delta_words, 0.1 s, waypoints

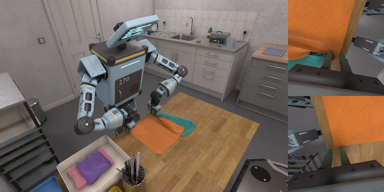R -168 878 879, -15 98 14, 70 20 -68, 24. L 37 882 1077, -14 98 15, -70 -20 68, 24. Base. Camera 1651, -2 54 84, 100 4 0

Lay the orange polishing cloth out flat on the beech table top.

R right 1 near 3 L left 5 away 5 tipaway 0 B500500500
